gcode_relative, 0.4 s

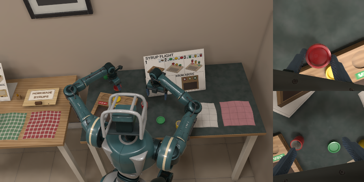R 455 -2 147, 0 0 -100, 0 -100 0, 110. L 504 323 76, 10 -6 -99, -53 -85 0, 57. Base. Camera -608 -437 1547, 57 31 -76, 38 -92 -10

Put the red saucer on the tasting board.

T2 G91 G1 X-44.5 Y33.8 Z2.4 A-0.2 B-0.1 C13.2 S53.5
